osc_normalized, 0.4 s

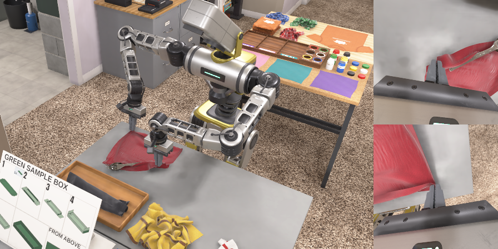R 256 -327 842, 17 1 -99, 8 -100 0, 2. L 398 -52 873, -1 0 -100, 8 -100 0, 2. Base. Camera 1328 688 1952, -67 -44 -59, -58 81 5

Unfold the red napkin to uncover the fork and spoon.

[0.000, 0.000, 0.000, 0.000, 0.000, 0.000, 1.00, 0.183, 0.048, 0.003, -0.003, -0.010, 0.000, 0.90, 0.000, 0.000, 0.000]
